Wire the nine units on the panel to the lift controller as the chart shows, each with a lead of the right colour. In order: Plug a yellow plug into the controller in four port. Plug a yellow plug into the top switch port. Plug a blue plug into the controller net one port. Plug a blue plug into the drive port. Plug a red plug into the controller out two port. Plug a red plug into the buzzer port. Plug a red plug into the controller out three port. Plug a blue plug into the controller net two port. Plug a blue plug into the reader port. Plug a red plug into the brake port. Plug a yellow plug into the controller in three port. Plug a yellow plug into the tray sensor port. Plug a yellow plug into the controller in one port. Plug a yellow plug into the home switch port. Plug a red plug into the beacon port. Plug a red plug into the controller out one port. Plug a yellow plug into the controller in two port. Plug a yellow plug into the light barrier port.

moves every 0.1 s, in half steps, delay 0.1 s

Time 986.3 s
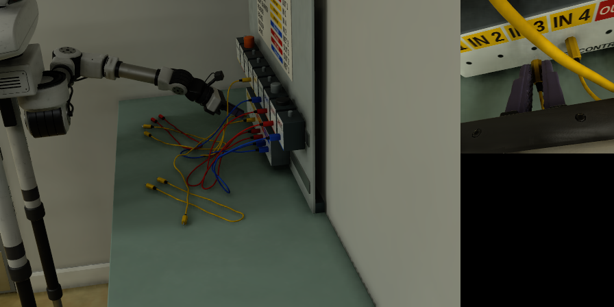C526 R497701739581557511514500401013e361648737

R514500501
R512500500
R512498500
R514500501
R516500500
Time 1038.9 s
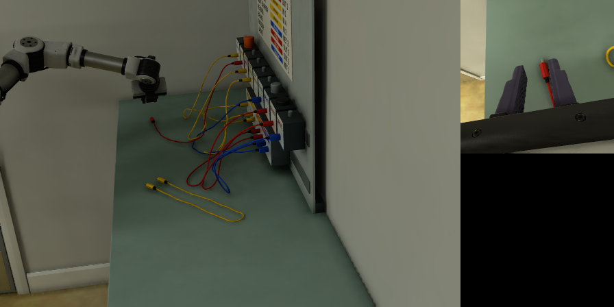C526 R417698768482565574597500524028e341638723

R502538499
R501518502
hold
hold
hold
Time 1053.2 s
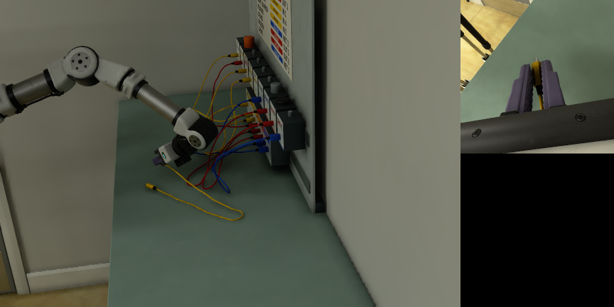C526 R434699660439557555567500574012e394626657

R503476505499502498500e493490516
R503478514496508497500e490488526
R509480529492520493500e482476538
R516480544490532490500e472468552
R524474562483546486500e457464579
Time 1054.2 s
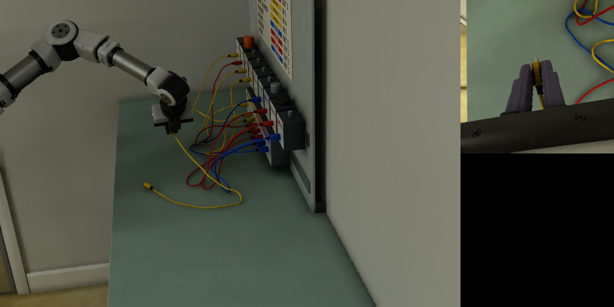C526 R445686689494579561600501508012e371618695

R538474612490584499500e405560617
R538476609497584499500e407544591
R537482607505584497500e406522569
R537486607512584493500
R536492606515584487500
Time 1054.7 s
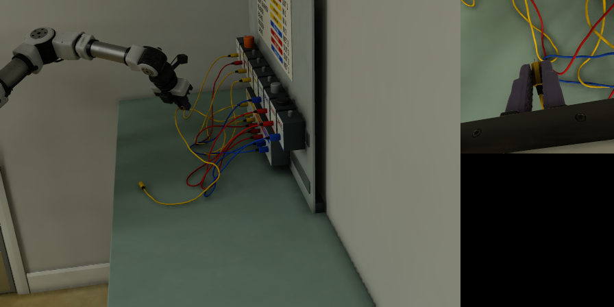C526 R456680720542578547575500433012e347627717

R536496606516582480500
R536498597514576476500
R539498586513570474500
R547510572509556475500
R557526560504544479500
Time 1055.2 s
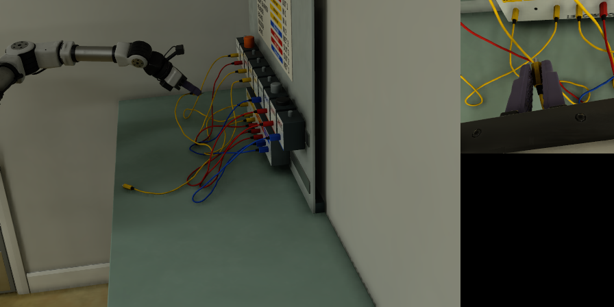C526 R466679743577561519524500403012e330642727

R569546541501528486500
R581562526502516492500
R588570515
R590570509499502498500
R582562507
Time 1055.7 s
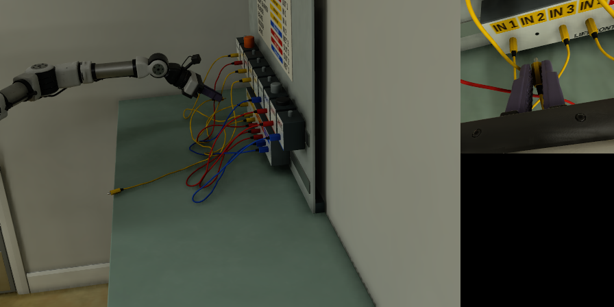C526 R486693750582556511513500401012e348658722

R570554506
R549540502
R530530497
R514518497
R507510496
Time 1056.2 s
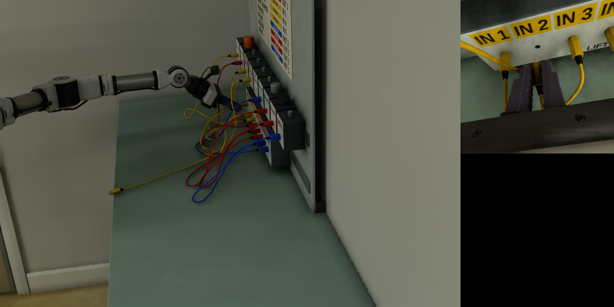C526 R494700751582556511514500401012e361664715

hold
hold
hold
R503502498
R512502498
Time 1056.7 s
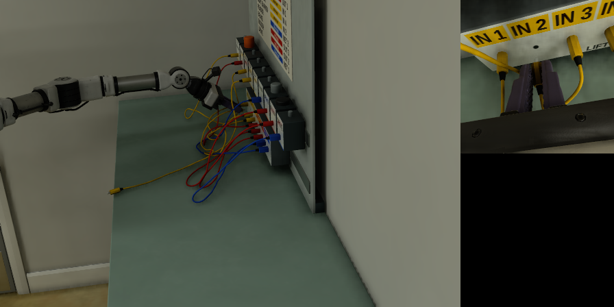C526 R495701751582557511514500401012e361664714

R520502495
R523502496
R518502499
R514502501
R514502501
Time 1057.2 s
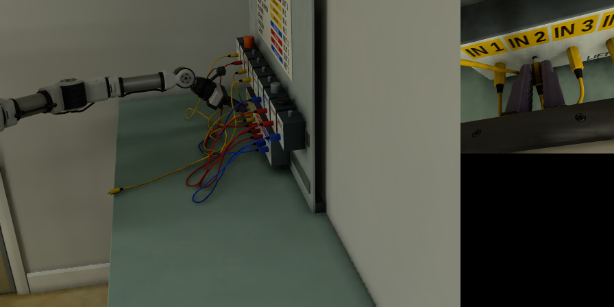C526 R499701751582557511514500401013e367665710

R518502499
R518502499
R521502500500500500500
R521502500
R517502497
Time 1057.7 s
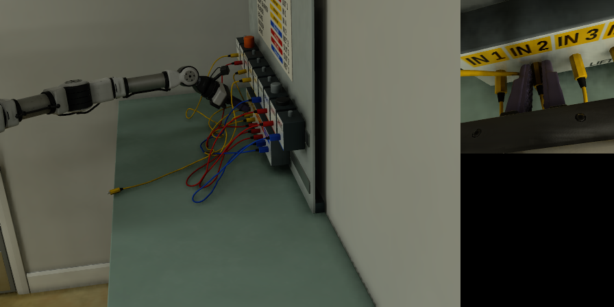C526 R501701751581558511513500401013e373664705

hold
R511502496
R509502495
hold
R509502495
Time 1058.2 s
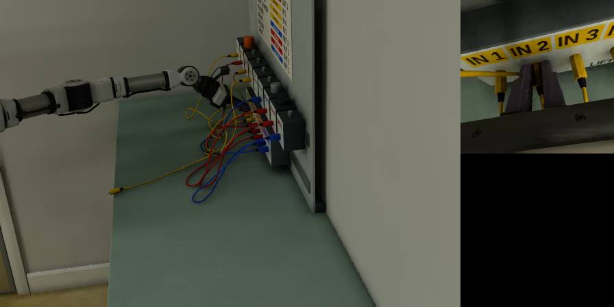C526 R501701751581558511514500401013e372664706

hold
hold
R509502495501500497515
hold
hold
R509502495499502498500
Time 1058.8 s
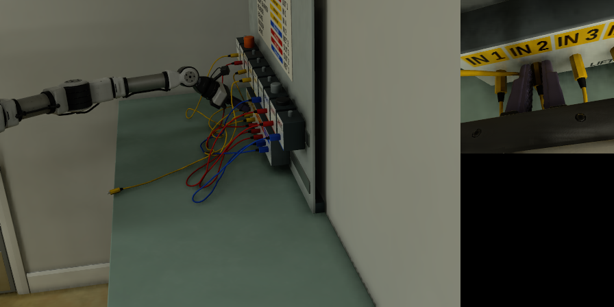C526 R501700751581557512514500401023e372664706

hold
hold
R503502494
R493494492
R477480492
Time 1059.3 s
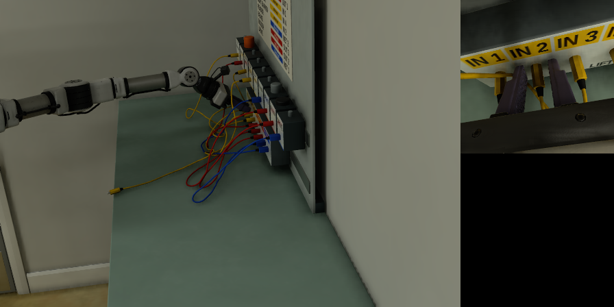C526 R501700750581557511513500401028e371664707

R450458496
R425440496
R404428492
R395426488
R401434480498506501500
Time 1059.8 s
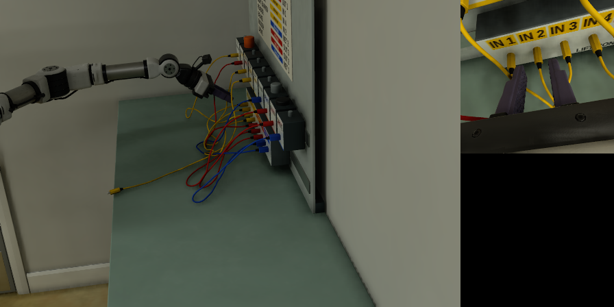C526 R480684747582557511514500401028e346654723

R415446472499514503500
R435464461499526503500
R449478451499538503500
R454492434499554503500
R450496420499568503500
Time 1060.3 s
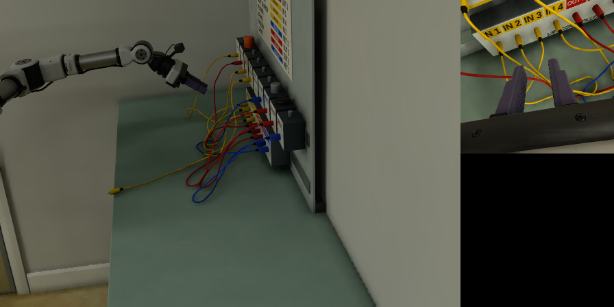C526 R466677737581558491488500401028e330655728

R444496405501580502500
R438496395501590502500
R434500390501596502500
R432502391499596503500
R430506392501596502500
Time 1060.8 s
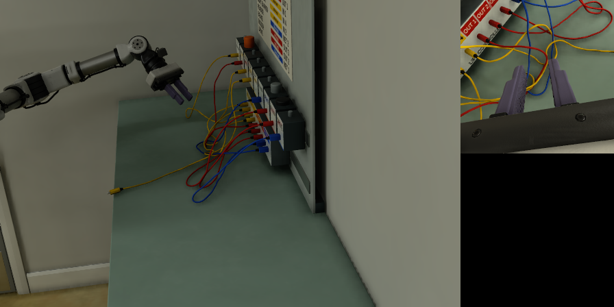C526 R449678708546561435418500442028e335664727

R429508391501598502500
R431510390501598502500
R433510389501596502500
R435506388503596501500e569474468
R436504389503596501500e571444467
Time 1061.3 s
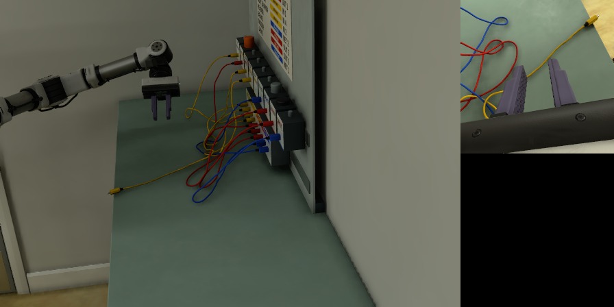C526 R432680680483562424402500521028e351663720

R438502395502594499500
R440502401502590499500
R444504412502582499500
R450508423502568499500e539368460
R457518439502552499500e527364462
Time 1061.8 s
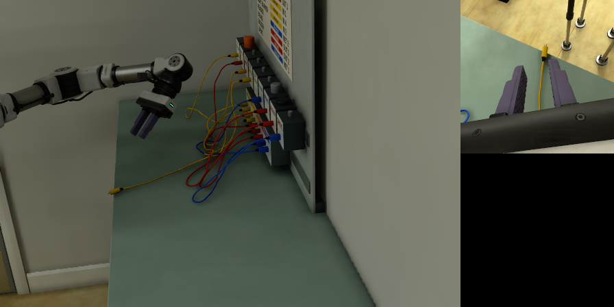C526 R418682657439564454439499580028e366648711

R464532456502538499500e520416466
R472556467500524500500e514490485
R478572478500512500500e508518498
R481578486e501534506
R482574489e499534507
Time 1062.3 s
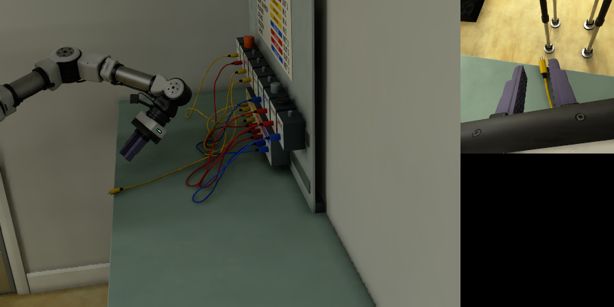C526 R411697650432564464453499588028e369641707

R489558492
R494540497
R497520499
hold
R500500500
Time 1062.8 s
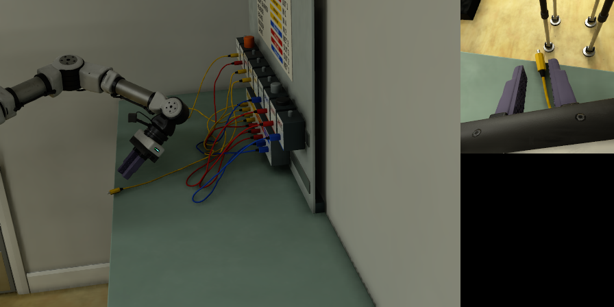C526 R410705650433564464452499588028e369646708

hold
R497502499
R488508495
R476518490
R468526488
R470532487
R479534491
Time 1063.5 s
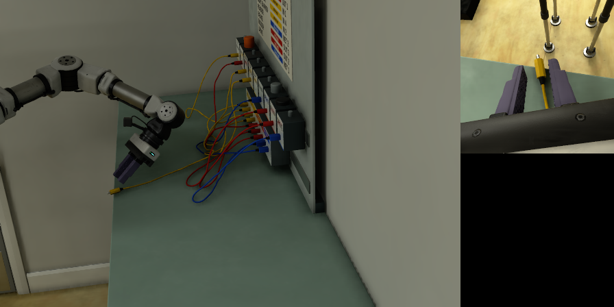C526 R405709648433564464452499588028e367648710

R488532495
R496526497e502506499
R499518498
R501510497
R500504500
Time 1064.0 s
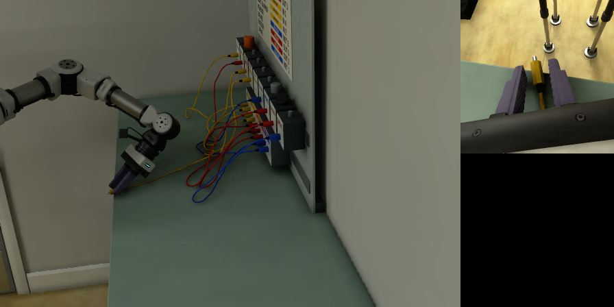C526 R403715647433564464452499588028e367650710

R500502500500500500473
hold
hold
hold
hold
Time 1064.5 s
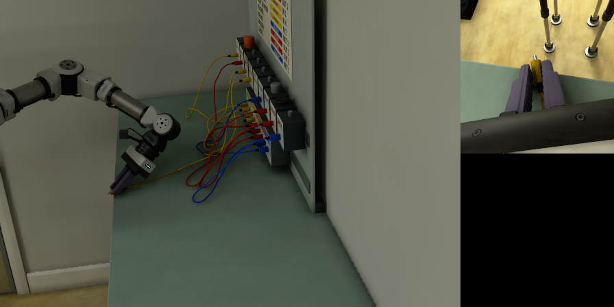C526 R403715646433564464452500588013e367650710

R499502503500500500500
hold
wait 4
R501496502
R501486502
R497462499
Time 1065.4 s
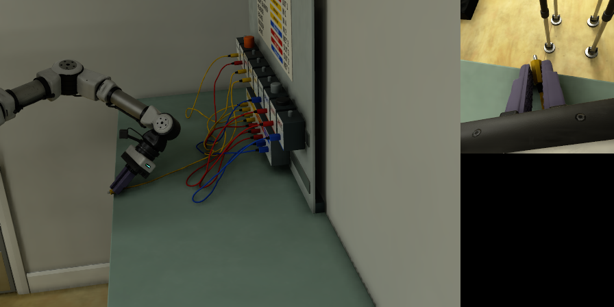C526 R403714647433564463452500588013e367650710

R496442497
R499434498
R500440500
R500462500
R500486500
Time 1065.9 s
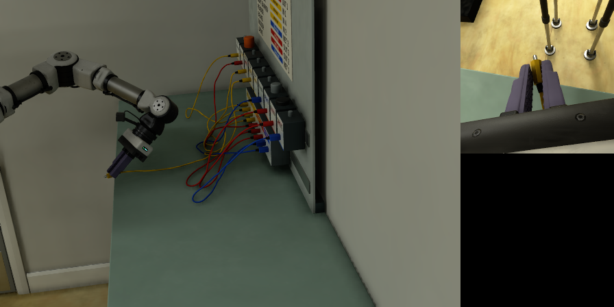C526 R402700646433564464452500588013e365643711

hold
hold
R500490500e501486497
R502482499
R506476503500494500500
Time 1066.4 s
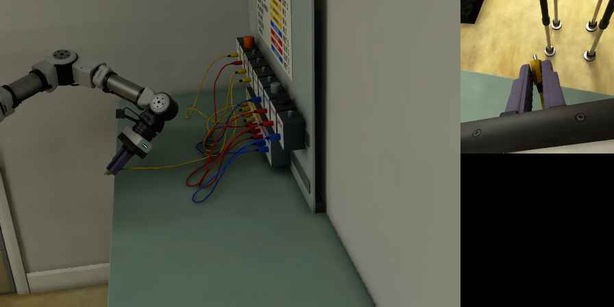C526 R403698646433564463452500588013e365641711

R515474510500486500500
R528472521500474500500
R543472531500464500500
R557468544500448500500
R567460554500436500500e456482524
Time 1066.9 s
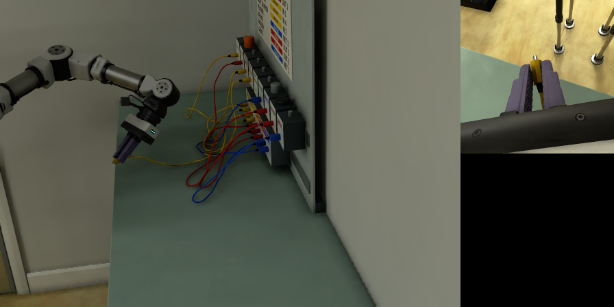C526 R411691653444564447431500572013e360639714

R581454562500422500500e450478526
R593452567500414500500e448474522
R597454571499410498500e446474521
R597454574499408498500e446470519
R592456574499408498500
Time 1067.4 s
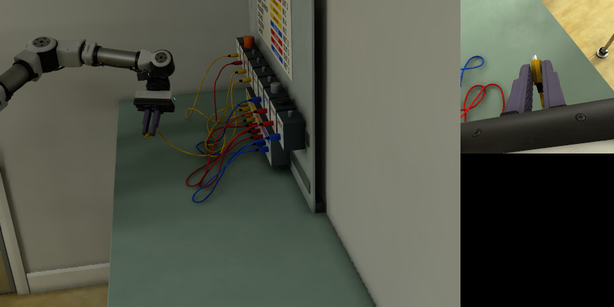C526 R434680670495564424400500507013e347633719

R591460577500406500500
R593466576500406500500
R598472576502406499500e466468501
R602476576502408499500e482474496
R604478575502408499500e500470488
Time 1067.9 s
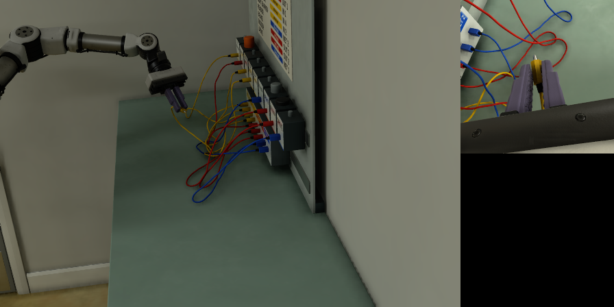C526 R460671692556565448433499426013e338625720

R602482576502408499500e519458476
R596484572502410499500e535446460
R584490568501420497500e549440448
R574494559501430497500e560444439
R570502548502444499500e567466444
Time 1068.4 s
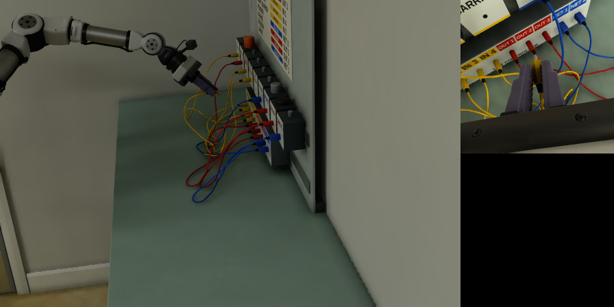C526 R482668710576565496496499400013e347613711

R570506534502458499500e570494454
R569514525502474499500e568528473
R564518517503484501500e559552487
R550516511e545552495
R535510505e530540497
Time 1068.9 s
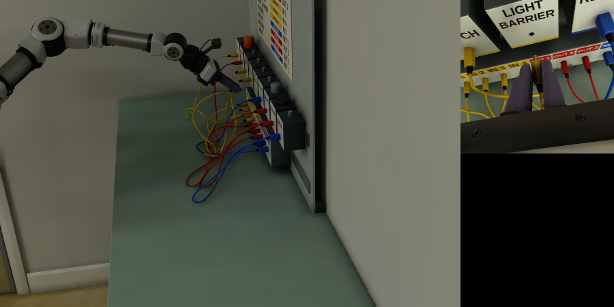C526 R497671716576565510514500401013e362620705

R517504502e515520498
Re504508500
hold
R499502498500500500500
hold
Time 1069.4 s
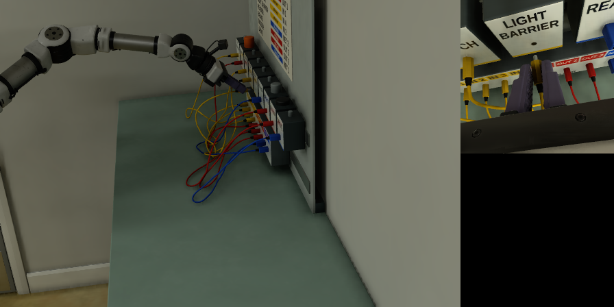C526 R499671716576564510514500401013e364623705

R500500500
R503500501
R513498499
R522498499
R522498499
R517498502
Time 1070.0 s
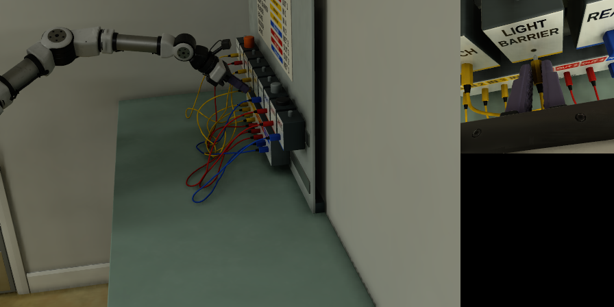C526 R502671716576565510514500401013e368625703

R513498502
R512500500
R511500499
R511498499
hold
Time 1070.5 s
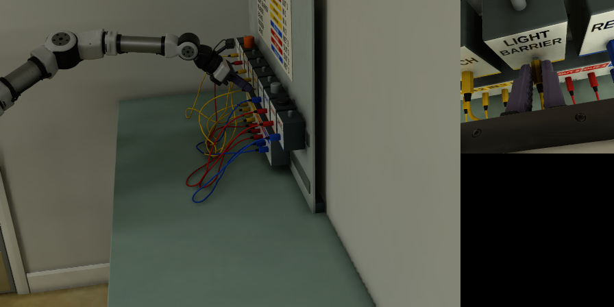C526 R504671716575565510514500401013e370627702

hold
hold
R512500498
R518500499
R521500500
R519502501
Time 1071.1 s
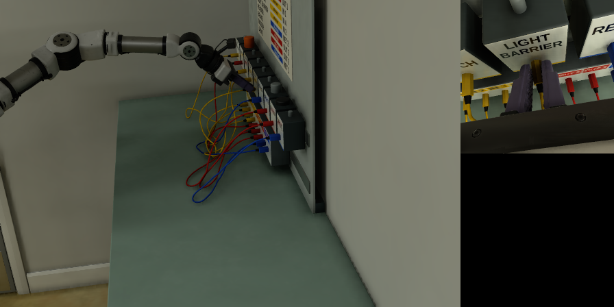C526 R505671717575566511514500401013e372628701

R518502499
hold
R512502498
R508502498
R506502499
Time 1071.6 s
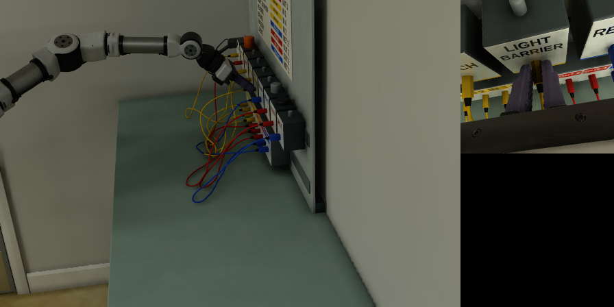C526 R505671717575566510514500401013e371628701

hold
hold
R508502498501500497515
hold
hold
